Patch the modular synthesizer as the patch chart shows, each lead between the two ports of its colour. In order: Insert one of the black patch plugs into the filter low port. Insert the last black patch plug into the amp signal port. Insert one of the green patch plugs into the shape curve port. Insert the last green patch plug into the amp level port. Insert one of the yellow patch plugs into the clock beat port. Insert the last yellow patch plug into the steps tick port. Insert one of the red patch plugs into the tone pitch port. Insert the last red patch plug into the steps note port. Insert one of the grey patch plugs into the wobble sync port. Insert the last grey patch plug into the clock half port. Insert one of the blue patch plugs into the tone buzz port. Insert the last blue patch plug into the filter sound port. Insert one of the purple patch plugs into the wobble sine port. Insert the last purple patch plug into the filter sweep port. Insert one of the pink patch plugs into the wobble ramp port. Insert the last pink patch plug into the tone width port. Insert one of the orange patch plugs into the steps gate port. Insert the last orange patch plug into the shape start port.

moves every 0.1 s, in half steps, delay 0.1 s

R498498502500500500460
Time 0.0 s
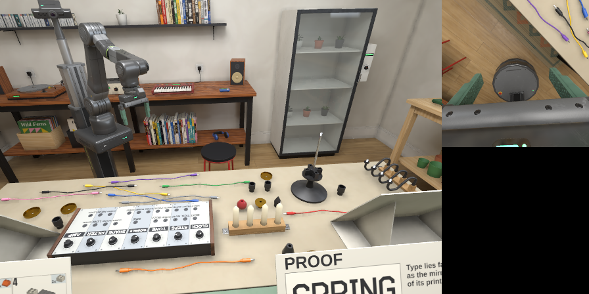C530 R398604504500600500438500422110e339513567

R494486499500500500460
R486464493500502500460
R476436485500506498500
R471410480498508498460
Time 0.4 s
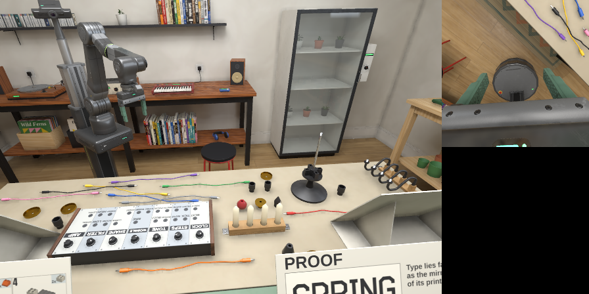C530 R396596502501600500436500423071e336512568

R465392471495512495460
R464388463492516491475
R461392461492516493500
R464400467495512495500
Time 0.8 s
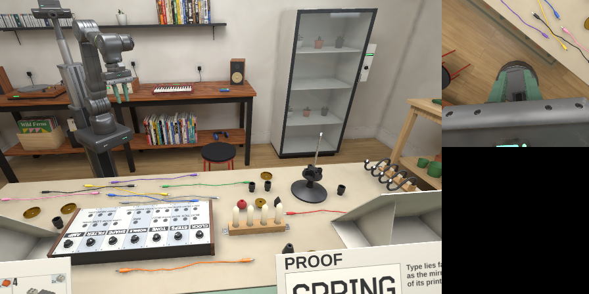C530 R388572494505600495428500430026e329510571

R470418474497510497500
R475438481498506498500
R486462491498504500500
hold
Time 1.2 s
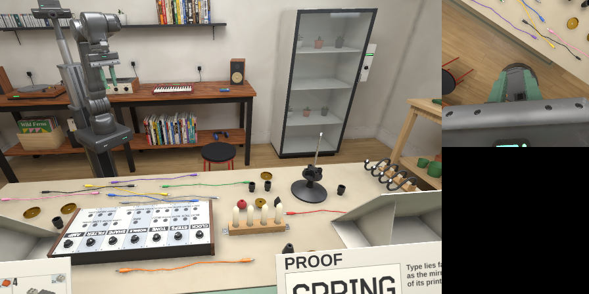C530 R383558489507599492425500434026e327509570

R498498502500500500500
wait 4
R498498502
hold
hold
hold
B502502498
B506506495
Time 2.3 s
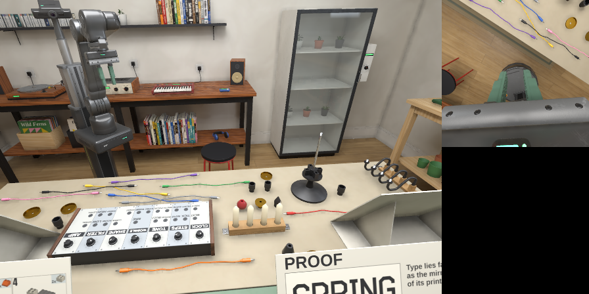C530 R383558489507600493425500434026e328509570

B511510491
B515514488
B519517485
B523521482
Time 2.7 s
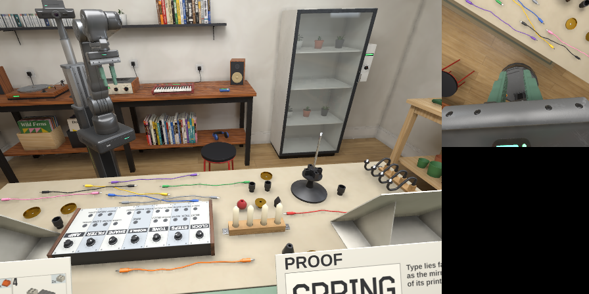C530 R386558487506599492423500437026e335509569

B527524478
B530527475
B533530473
B537533471
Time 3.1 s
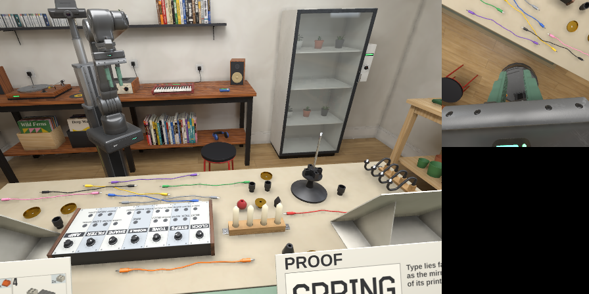C530 R394558482506599492418500442026e350509568

B540536468
B543538465
B546540463
B548542462
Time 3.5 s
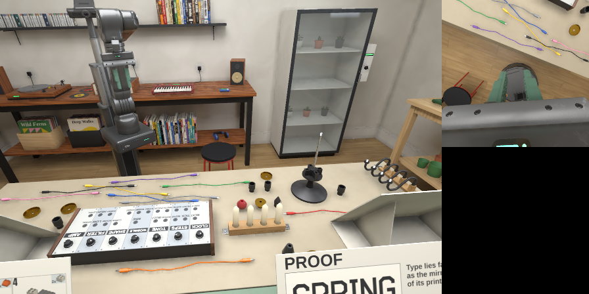C530 R406558474505599491413500451026e371509563

B549543461
B551545459
B553546458
B554547457
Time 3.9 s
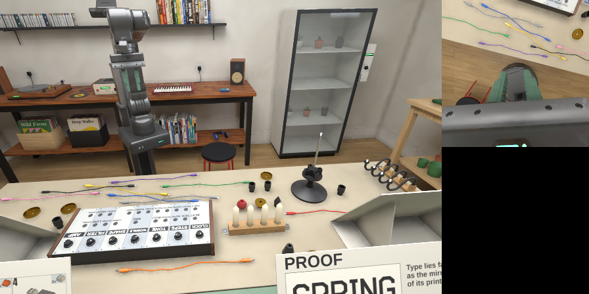C530 R419558463504599491408500462026e396509555

B555547456
B555547456
B555547456
B554547457
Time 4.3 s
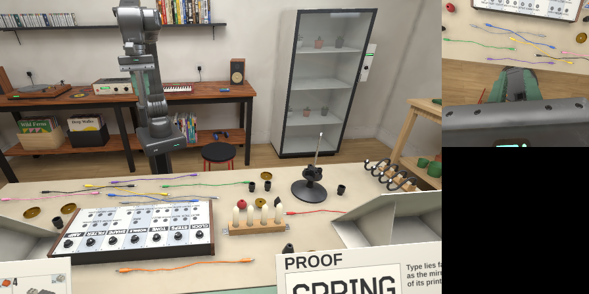C530 R431558448503600490403500475026e421509543

B553547457
B553546458
B552545459
B549544461
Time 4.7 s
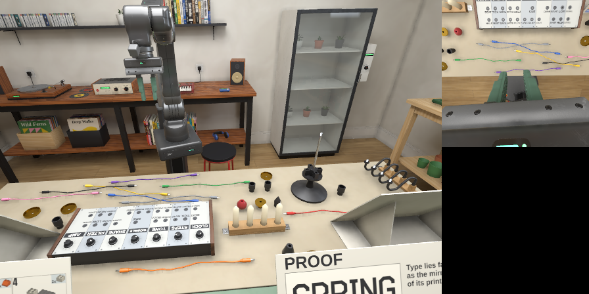C530 R442558433501599490401500488026e443509528

B547542462
B545539464
B544537468
B543535470
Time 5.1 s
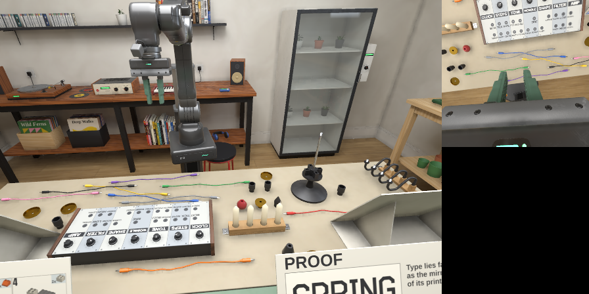C530 R450556423500599489400499499026e461510513

B539533470
B535529470
B530526474
B525524479
